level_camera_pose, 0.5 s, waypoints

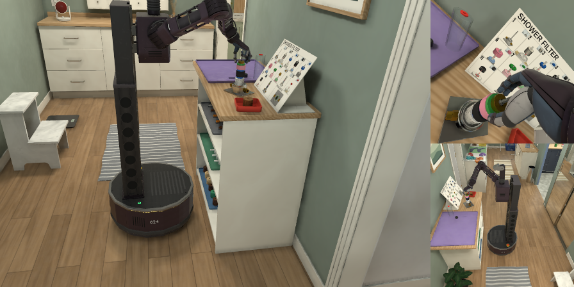R 155 432 1763, -1 100 0, 99 1 17, 42, tips 13 12 105, 20 65 105, 5 68 105, -8 34 51, -18 33 47. Base. Camera 1463, 2 46 89, 100 -5 0
R539608691499600500599501517042t500500500i500500500m500500500r500500500l500500500 B500500500

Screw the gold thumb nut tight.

R539608690500600500569500572025t500508500i500491500m500493500r500499505l500500503
